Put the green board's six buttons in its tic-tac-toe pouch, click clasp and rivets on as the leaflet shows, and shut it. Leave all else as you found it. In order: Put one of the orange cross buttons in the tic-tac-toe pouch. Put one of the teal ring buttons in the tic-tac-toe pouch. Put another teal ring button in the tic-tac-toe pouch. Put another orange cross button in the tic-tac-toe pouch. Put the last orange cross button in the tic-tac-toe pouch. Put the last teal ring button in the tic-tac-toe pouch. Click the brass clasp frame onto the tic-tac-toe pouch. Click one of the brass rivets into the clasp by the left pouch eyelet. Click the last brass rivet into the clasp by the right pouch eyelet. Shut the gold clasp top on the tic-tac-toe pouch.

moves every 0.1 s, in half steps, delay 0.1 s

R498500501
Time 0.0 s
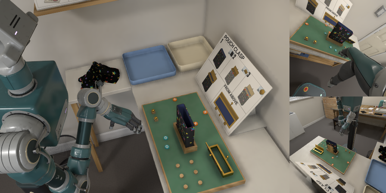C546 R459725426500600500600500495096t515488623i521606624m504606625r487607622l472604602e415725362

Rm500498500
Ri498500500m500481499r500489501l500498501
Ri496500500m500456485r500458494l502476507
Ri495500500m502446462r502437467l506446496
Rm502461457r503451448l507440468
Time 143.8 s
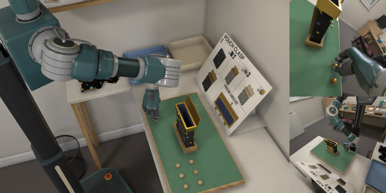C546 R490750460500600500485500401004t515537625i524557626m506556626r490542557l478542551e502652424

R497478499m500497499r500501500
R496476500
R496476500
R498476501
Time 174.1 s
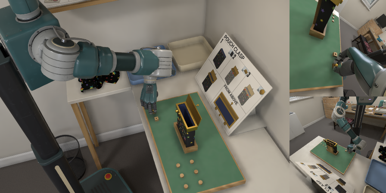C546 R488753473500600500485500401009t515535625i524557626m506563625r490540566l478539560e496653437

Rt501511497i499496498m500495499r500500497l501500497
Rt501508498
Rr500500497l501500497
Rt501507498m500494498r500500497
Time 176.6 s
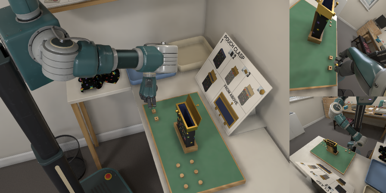C546 R488742472500600500485500401004t515539624i523556625m506560625r490543556l478541552e501647435

R496488493505506502500
R499484489509510504500
R498480485512514505500t500506498
R497478483515518506500
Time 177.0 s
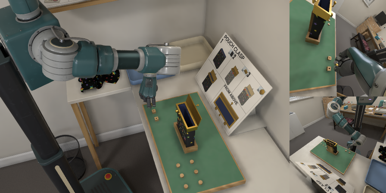C546 R488740471498600505480504402004t515539624i523556625m506560624r490543556l478541552e503645431

R497476479517520509500
R495472475520522512500t500507498
R496470472522526511500r499501499
R498470471524528510500i500497499m500496498
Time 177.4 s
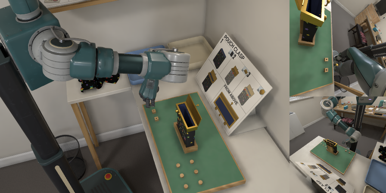C546 R487735467493598518465515407004t515539624i523556625m506560625r490543556l478541552e508642418

R499472470525526511500
R497474470525526511500l500500499
R497478470525526511500t500507498i499497499m500495498
R497478470525526511500
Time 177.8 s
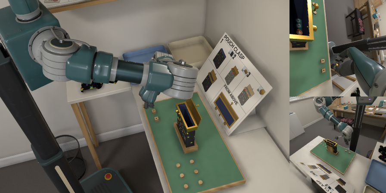C546 R487729461492593536447526419003t515539624i524555625m505560624r490543556l478542551e511639399

R497480470526526510500t500508497
R495482471526526509500
R495484471526526509500
R496486472526526510500
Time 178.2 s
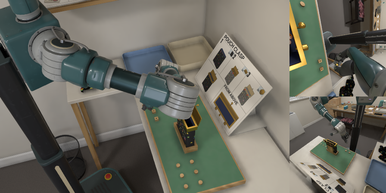C546 R487725456494584553432536436003t514539624i524555625m505560624r490543556l478541551e509637380

R498488471526526510500
R499490470526526509500
R499490470527526508500
R499492470527526508500
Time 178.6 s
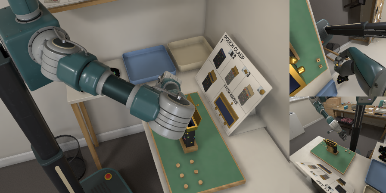C546 R487722450501573568419541457003t514539623i524555625m505560624r490543556l478541551e502635363

R498494471527526508500
R499496473527526508500
R501496474527526508500
R501498474527526508500
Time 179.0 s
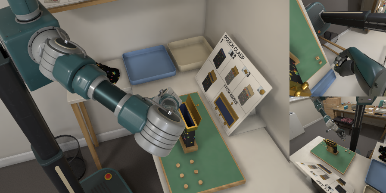C546 R488721445511559580411542481003t514539623i524555625m505560624r490543556l478541551e495632350

R501500474526526506500
R501502474526526506500
R502500476526526506500
R503500477526526506500
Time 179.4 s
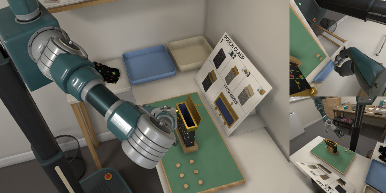C546 R489720440524545586408539505003t514539623i524555625m505560624r490543556l478541551e488631342

R505502476528526505500
R507504475528526505500
R510504476528528505500
R512502480528528505500
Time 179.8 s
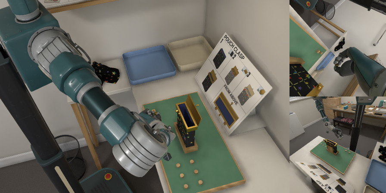C546 R492720435538530587410531529003t514539623i524555625m505560624r490543556l478541551e483632338

R512504480525528504500
R512504480525528504500
R512506480525528504500
R513506481525530504500
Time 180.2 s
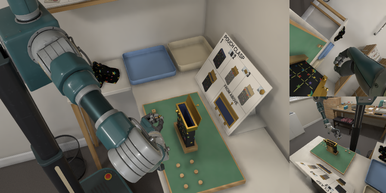C546 R495721430554516583416521551003t514539623i524555625m505560624r490543556l478541551e480635336

R514506480525530504500
R514504480525530504500e490534506
R517504481525528504500
R520502486525528504500
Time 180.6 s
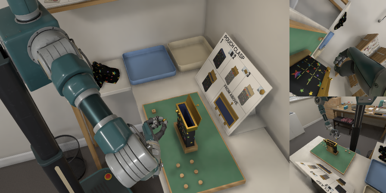C546 R499722425570504571428508569003t514539623i524555625m505560624r490543556l478541551e477642337

R520504486524530505500
R522502485524530505500
R522502485524530505500
R521502488524528505500
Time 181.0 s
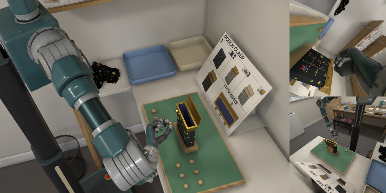C546 R504722422583496556444492582003t514539623i524555625m505560624r490543556l478541551e474649338

R520500491519526505500
R519498494515522503500
R518498495513518502500
R514500497511514503500
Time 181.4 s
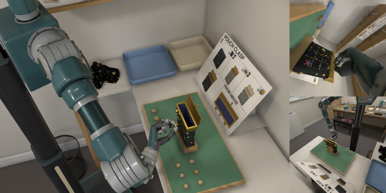C546 R509722419591492540459480589003t514539623i524555625m505560624r490543556l478541551e471655339

R510500497508510502500
R504500500505508502500
R503500501
R504498503
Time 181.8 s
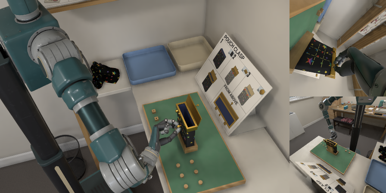C546 R512722418594492534465474590003t514539623i524555625m505560624r490543556l478541551e470658340

R504498503
R504498503
hold
hold
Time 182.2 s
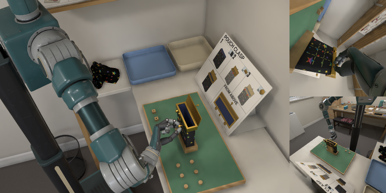C546 R513722418594492533466474590003t514539623i524555625m505560624r490543556l478541551e470658340

hold
R498500501
R501500502
R503500501500498500500
R503500501
hold
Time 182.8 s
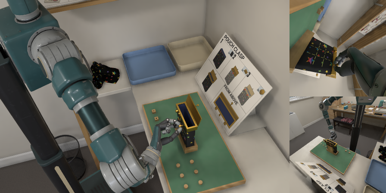C546 R513722418594492534465474590003t514539623i524555625m505560624r490543556l478541551e470658341

R501500502
hold
hold
hold
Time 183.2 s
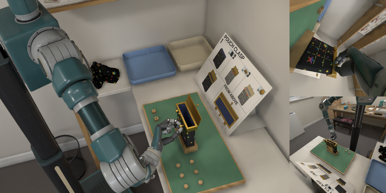C546 R514722418594492534465474590003t514539623i524555625m505560624r490543556l478541551e470658341

R497500499
R499500498
R500500500
R501500502
R501500502
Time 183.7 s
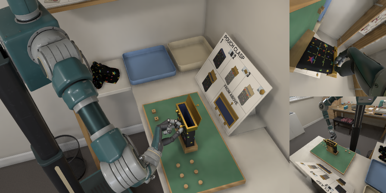C546 R514722418594492534465474590003t514539623i524555625m505560624r490543556l478541551e470658341

hold
R501500502
hold
R501500502
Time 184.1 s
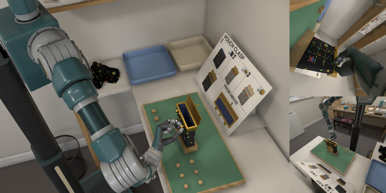C546 R515723418594492534465474590003t514539623i524555625m505560624r490543556l478541551e470658341

R501498502
R504498503
R504498503
R504500503
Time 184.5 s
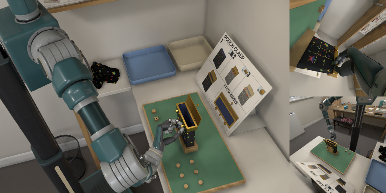C546 R515723418594492534465474590003t514539623i524555625m505560624r490543556l478541551e470658341

hold
R503500501
hold
hold
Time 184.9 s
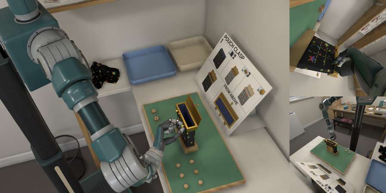C546 R516723418594492534465474590003t514540623i524555625m505560624r490543556l478541551e470658341

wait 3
R501498502
hold
R504498503
hold
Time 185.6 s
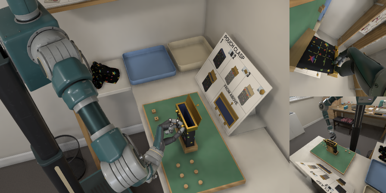C546 R516723418594492534465474590003t514540623i524555625m505560624r490543556l478541551e470658341

hold
R506498503
hold
hold
R506498503499502498500
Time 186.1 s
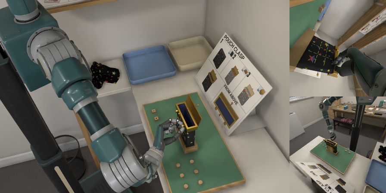C546 R516722418594492534465474590003t514540623i524556625m505560624r490543556l478541551e470658341

R505498504499506498500
R506498506500508500500
R506498506500508500500t500506498i499496499m501494497
R505498504500508500500
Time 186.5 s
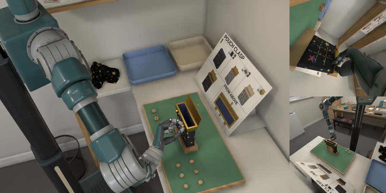C546 R516722418595492531468474591003t515540623i524556625m505560624r490543556l478541551e470659341

R505498504500508500500
R505498504500508500500
R506498503499506498500
R506498503499504498500
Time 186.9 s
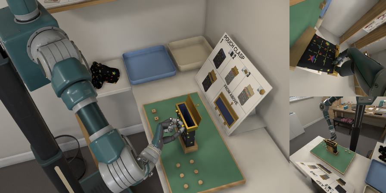C546 R516722419596493526473474593003t515540623i524555625m507560624r490543556l478541551e469660341

hold
hold
Rt500505499i499498500m500496499
R505498502t500502500i500499500m500498500
Rt500499500i500501500m500501500
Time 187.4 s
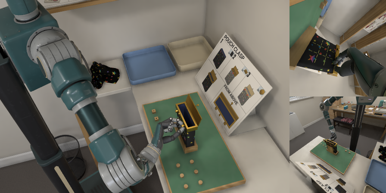C546 R516722419596492525474475593003t515540623i524555625m507560624r490543556l478541551e469660341

Ri500502500
Rt500497500i500503500m500502500
Rt500496500i500503500m500502499
Rt500494500i500506500m500503499
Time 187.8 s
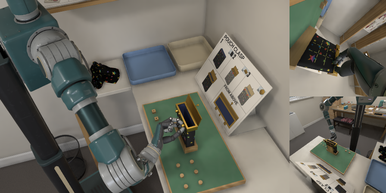C546 R516722419596492525474475593005t515539623i524556625m507563625r490543556l478541551e469660341

Rt500493500m500503499
R504496503t500493501i500506501m500501500
Ri501506501m500499500
Rm500497500
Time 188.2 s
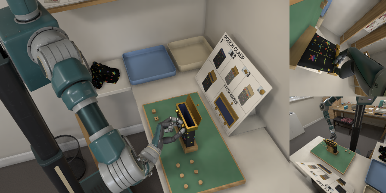C546 R516722419597492525474475593012t515535622i523559624m507566624r490543556l478541551e469660341

Rt499495501i501504501m500496500
R501498502t500494502i500504501m500503502r500497510l501498508
R500500500t500500501i500500501m500502501
R498500501t500505499i499498499m499500499r500499504l501499504
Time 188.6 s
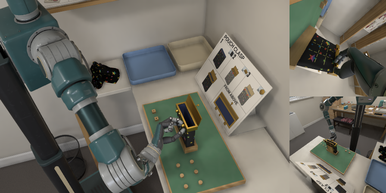C546 R516722419597492525474475593015t515533623i524562625m507564624r490542558l478540552e469660341

R497500502t500504499i499497499m499498499r500500497l501501498
R495500503t500501500i500499500m500499500r500500497
R491500500t500493501i501503501m500500501r500499503l500500502
R488500500t500493502r500500505l500500502
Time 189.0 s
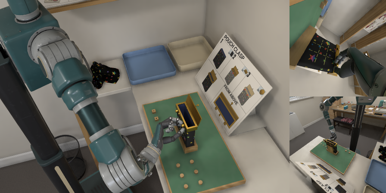C546 R516722419597492525474475593011t515537623i523561624m506564624r490541561l479540555e469660341

R487498498m500500501l500500502
R488498500l500500502
R490500499t500499500l500499502e505498502
R490500499
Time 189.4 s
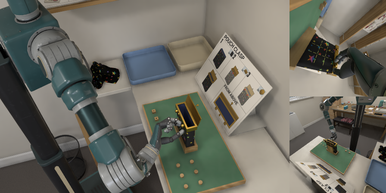C546 R514722418597492525474475593019t515530625i524564625m506564625r490540566l478540558e468660341

R492498498
R490500499
hold
hold
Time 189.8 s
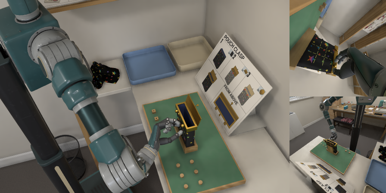C546 R513722418597492525474475593020t515529624i524564625m506564625r490541566l478539559e469659341

R498498501
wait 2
R495498503
R493498504
R492496507
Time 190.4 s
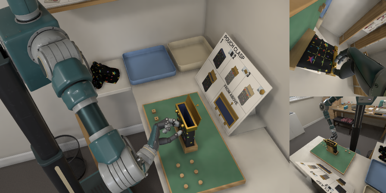C546 R512722418597492525474475593020t515529624i524564625m506564625r490541566l478539559e468660341

R492496511
R493494513
R494494515
R494494515
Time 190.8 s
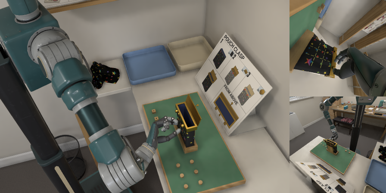C546 R511722420597492525474475593020t515529624i524564625m506564625r490541566l478539559e468660341

R494494515
R495494512
R499494510
R501496506
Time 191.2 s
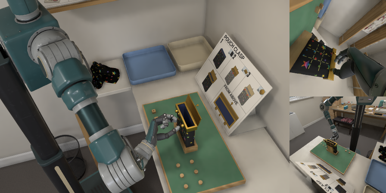C546 R510721422597492525474475593020t515529624i524564625m506564625r490541566l478539559e468660341

hold
R501500502
R501500502
R502498503
